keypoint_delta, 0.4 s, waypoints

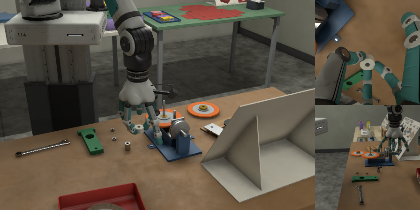R -50 532 925, 0 100 0, -94 0 -33, 21, tips 0 -18 146, 89 -29 145, 11 15 146, -11 15 146, -90 -29 145. Camera 664, 0 45 89, 100 -1 0

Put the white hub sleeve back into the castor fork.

R520461552485500498515500502t500512494i500500500m493492494r507492494l501500500
